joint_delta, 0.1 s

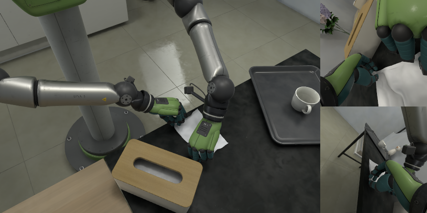R joints 52 7 -91 73 33 -23 9, 519 180 25, 31 18 -93, 25 93 26, 4, tips 15 37 124, 24 56 125, 6 56 125, -10 41 66, -21 39 60. L joints 46 27 -52 58 77 -48 -68, 664 182 22, 26 9 -96, -32 95 0, 7, tips 15 -36 124, 23 -62 126, 6 -55 125, -10 -40 66, -21 -40 59. Camera 882 -97 708, -52 31 -80, 52 86 -1

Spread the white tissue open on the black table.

R500500500500500500500496t500504500i500495500m500495500r500500500l500500500 L500500500499500500500493t500496500i500506500m500504500r500500500l500500499
